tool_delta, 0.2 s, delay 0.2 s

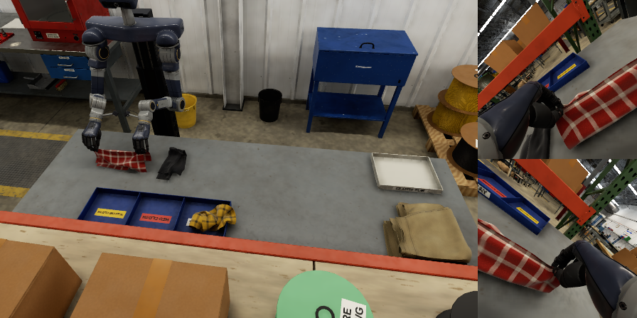R -761 1094 1210, -4 95 -32, -11 -33 -94, 0, tips 15 49 120, 21 59 126, 4 57 124, -12 53 122, -28 55 109. L -528 1093 1185, -4 95 -32, 11 32 94, 0, tips 17 -47 122, 21 -58 126, 4 -53 123, -12 -51 121, -28 -53 110. Base. Camera 1183, -1 70 71, 100 2 0

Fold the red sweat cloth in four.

R500463510496500500500t505529482i499476489m501490495r500500500l500500500 L499537510505500500500t504469480i498524489m501507497r500499500l500500500 B500500500
